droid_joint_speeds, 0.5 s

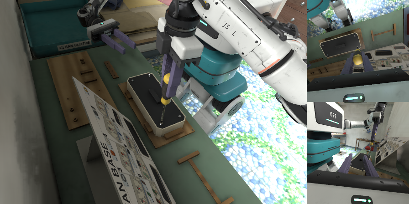R joints 73 69 -93 103 -8 69 74, 352 -123 145, -25 97 -7, 97 25 0, 44. L joints 103 42 -71 108 108 -112 -122, 395 181 212, 1 0 -100, 22 98 0, 29. Torso joints 275. Base. Camera 672 467 583, -42 -52 -74, -83 55 9

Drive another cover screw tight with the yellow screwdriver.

[0.00, 0.00, 0.00, 0.00, 0.00, 0.00, 0.00, 0.66, -0.06, -0.02, 0.09, 0.00, -0.03, -0.06, -0.64, 1.00, 0.000, 0.000, 0.000, 0.000]
